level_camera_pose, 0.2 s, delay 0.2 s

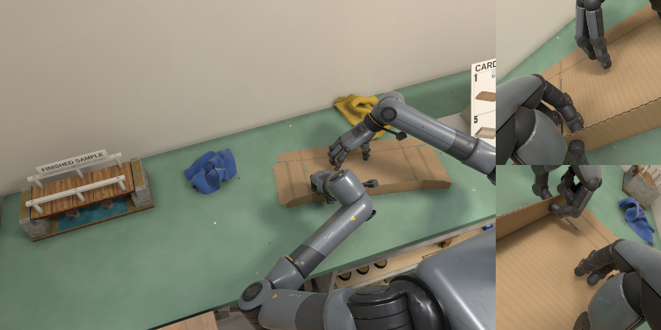R 264 999 818, -1 100 -1, -97 -1 -26, 88, tips 17 -6 124, 28 99 125, 6 99 125, -17 99 121. L 169 1002 687, 1 100 1, 34 1 -94, 0, tips 17 -36 107, 24 -49 109, 6 -45 64, -13 -42 57. Camera 1027, -5 77 63, 100 7 0
R566750454499600499403499474088t500500500i500500500m500500500r500500500 L542751422501600501534501406000t500500500i500500500m500500500r500500500

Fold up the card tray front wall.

R563749446499600499405498470088m500501500 L538750414501600501536500407000t502491496i499508494
